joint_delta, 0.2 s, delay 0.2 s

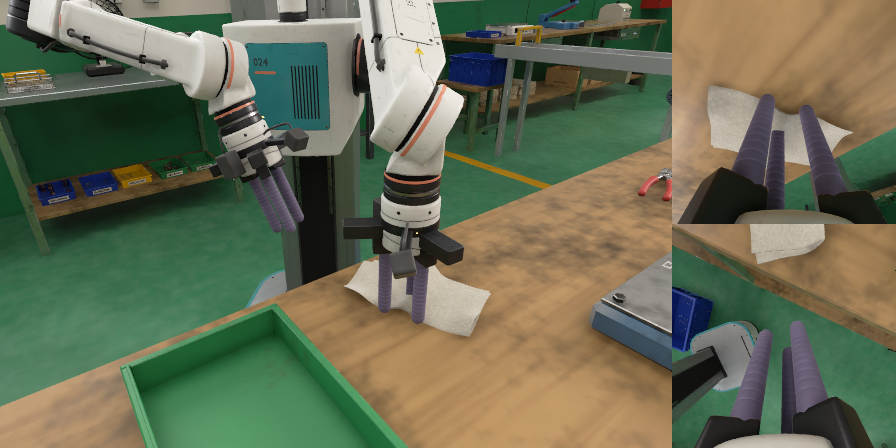R joints 114 20 72 100 96 65 119, 556 115 885, 6 38 -92, 89 40 22, 27. L joints 137 -3 -12 86 30 -61 13, 669 303 835, 0 0 -100, 20 -98 0, 36. Torso joints 591. Camera 1143 314 1198, -87 -18 -46, -19 98 -3

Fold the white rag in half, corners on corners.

R440425514461449377675488
